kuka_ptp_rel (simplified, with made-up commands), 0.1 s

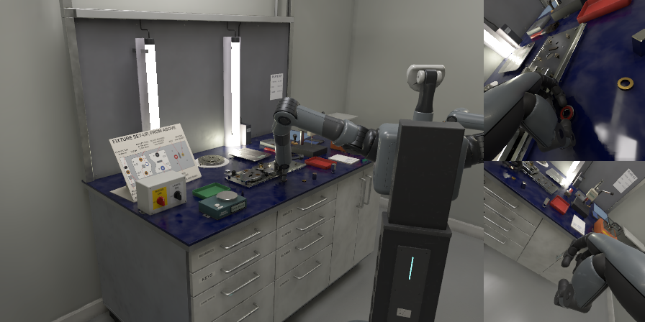R joints 68 82 -59 127 95 -52 4, 520 -122 174, 0 1 -100, 54 84 0, 10, tips 17 28 108, 26 65 109, 6 44 75, -13 40 67. L joints 56 122 -110 117 19 -9 92, 400 554 3, 0 -3 -100, -95 -32 1, 12, tips 17 -26 107, 26 -64 109, 6 -44 74, -13 -40 66. Torso joints 635. Base. Camera -1460 244 733, 91 26 -32, 27 -96 0

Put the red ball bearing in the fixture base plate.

R: GRIP(10.1)
L: PTP_REL {A1 -0.84, A2 0.27, A3 1.00, A4 0.34, A5 0.82, A6 -0.06, A7 -0.64}
L: GRIP(0.0)
